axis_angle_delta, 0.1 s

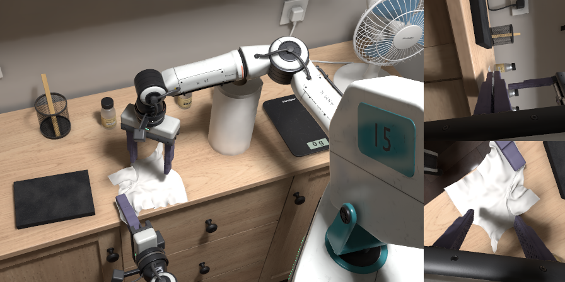R 555 -220 901, 0 0 -100, 100 5 0, 80. L 575 -109 863, 76 -65 -5, 4 -3 100, 2. Camera 176 516 1962, 19 -62 -76, -92 -39 9

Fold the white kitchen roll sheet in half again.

right position: 1.2 1.4 0.4; rotation: 0.00 0.00 1.00 4.0; gripper: 6.4
left position: 0.0 0.0 0.0; gripper: 0.0
